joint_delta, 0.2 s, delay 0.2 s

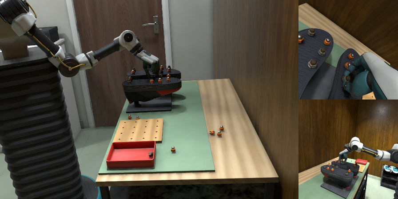R joints 27 -8 81 -28 -77 33, 573 -228 963, -1 0 -100, 84 -54 0, 4, tips 11 33 124, 19 60 125, 7 45 63, -10 43 56, -22 42 51. Torso joints 460. Base. Camera 77 -1585 1439, 30 87 -38, 93 -36 -9

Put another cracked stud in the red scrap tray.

R487596575832498109496t504517494i500484494m500500500r500500500l501499501 B500500500
